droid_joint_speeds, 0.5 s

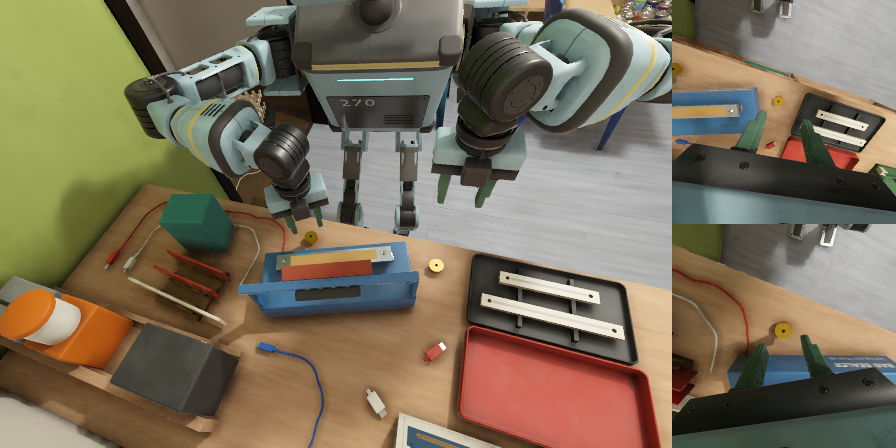R joints 133 33 -94 106 -81 89 -131, 486 -125 72, 0 0 -100, -40 91 0, 46. L joints 142 35 -86 96 -71 103 -121, 499 165 203, 0 0 -100, 9 100 0, 48. Torso joints 342. Camera 841 56 624, -54 -17 -82, -14 98 -11

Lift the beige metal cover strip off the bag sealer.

[0.11, -0.10, 0.04, -0.15, 0.11, 0.08, 0.67, 0.58, 0.00, 0.00, 0.00, 0.00, 0.00, 0.00, 0.00, 0.56, 0.001]
